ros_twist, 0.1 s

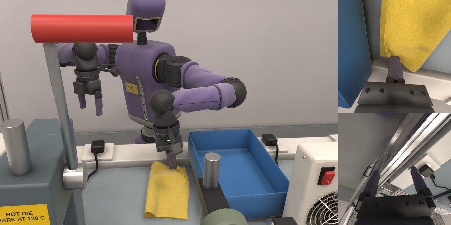R 355 46 110, 0 0 -100, 0 100 0, 68. L 321 338 15, -8 14 -99, 69 -71 -16, 0. Camera 870 754 468, -72 -57 -40, -62 78 2

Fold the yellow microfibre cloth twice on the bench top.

right_twist: {linear: {x: 0.003, y: 0.002, z: -0.002}, angular: {x: 0.00, y: 0.00, z: 0.00}}
right_gripper: {position: 0.068}
left_twist: {linear: {x: 0.037, y: -0.019, z: -0.006}, angular: {x: -0.33, y: -0.30, z: 0.02}}
left_gripper: {position: 0.000}
